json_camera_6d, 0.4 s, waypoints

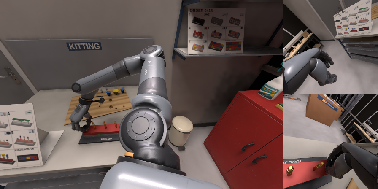R -314 178 568, 1 80 60, -58 49 -65, 18, tips 17 30 123, 25 63 124, 6 65 124, -14 43 57. L -456 404 -65, 0 80 60, 87 30 -40, 32, tips 17 -22 124, 26 -71 124, 6 -71 124, -13 -40 67. Base. Head -77 36. Camera 1415, 0 -80 -59
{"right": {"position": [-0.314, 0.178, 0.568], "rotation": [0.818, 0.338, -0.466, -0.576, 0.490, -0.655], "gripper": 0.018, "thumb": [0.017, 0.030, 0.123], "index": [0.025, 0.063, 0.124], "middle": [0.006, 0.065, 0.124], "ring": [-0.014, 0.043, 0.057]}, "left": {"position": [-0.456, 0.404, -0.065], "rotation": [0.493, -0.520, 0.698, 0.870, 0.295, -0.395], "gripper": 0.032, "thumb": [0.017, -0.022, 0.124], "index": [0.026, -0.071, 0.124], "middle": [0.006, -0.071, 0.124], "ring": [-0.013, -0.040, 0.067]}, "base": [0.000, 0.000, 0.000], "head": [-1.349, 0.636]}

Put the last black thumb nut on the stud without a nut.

{"right": {"position": [-0.314, 0.181, 0.570], "rotation": [0.818, 0.344, -0.462, -0.576, 0.486, -0.658], "gripper": 0.002, "thumb": [0.018, 0.048, 0.117], "index": [0.025, 0.056, 0.122], "middle": [0.006, 0.053, 0.119], "ring": [-0.013, 0.043, 0.057]}, "left": {"position": [-0.457, 0.404, -0.066], "rotation": [0.502, -0.517, 0.693, 0.865, 0.296, -0.405], "gripper": 0.032, "thumb": [0.017, -0.022, 0.124], "index": [0.026, -0.071, 0.124], "middle": [0.006, -0.071, 0.124], "ring": [-0.013, -0.040, 0.066]}, "base": [0.000, 0.000, 0.001], "head": [-1.349, 0.636]}
